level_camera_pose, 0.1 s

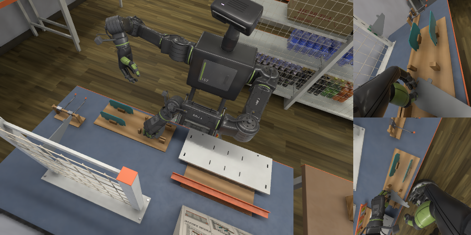R -119 616 623, 69 40 -60, -39 91 15, 33, tips 15 22 124, 24 71 126, 7 71 126, -10 40 66, -21 40 60. L -25 807 439, 9 99 -8, 95 -6 29, 10, tips 15 -35 124, 23 -59 125, 6 -60 125, -10 -40 66, -22 -39 59. Base. Camera 1632, 9 83 56, 99 -11 0
R470654406569540440461591515033t500500500i500500500m500500500r500500500l500500500 L494702360509599492595494529010t500500500i500500500m500500500r500500500l500500500 B500500500

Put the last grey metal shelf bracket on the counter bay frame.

R470654406569540439461591515034 L495702362509599492595493529010t501500501i500501499m500499501l500501500
